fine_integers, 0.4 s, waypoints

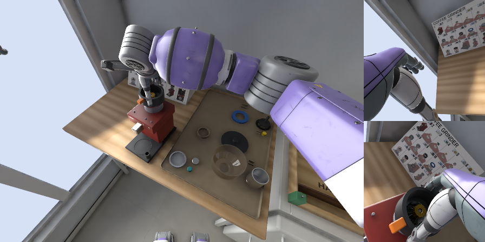R 480 120 240, -4 0 -100, 100 5 -4, 89, tips 15 -7 125, 24 97 126, 7 97 126, -10 43 56. L 356 449 415, 9 0 -100, -100 0 -9, 96, tips 15 12 123, 21 -106 124, 4 -106 125, -13 -107 122. Base. Head 1 51. Camera 76 2 580, 63 1 -78, 2 -100 0
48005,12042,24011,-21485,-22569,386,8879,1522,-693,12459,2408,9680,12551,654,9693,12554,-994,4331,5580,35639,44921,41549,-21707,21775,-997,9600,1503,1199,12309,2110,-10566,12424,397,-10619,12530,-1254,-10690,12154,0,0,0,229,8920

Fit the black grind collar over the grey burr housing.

48159,12045,23048,-21657,-22749,2,7361,1558,1141,12769,2274,8247,12705,656,8754,12532,-993,4338,5583,35628,44924,41554,-21706,21772,-996,9600,1502,1198,12309,2111,-10565,12424,397,-10619,12530,-1255,-10691,12154,6,5,0,226,8915
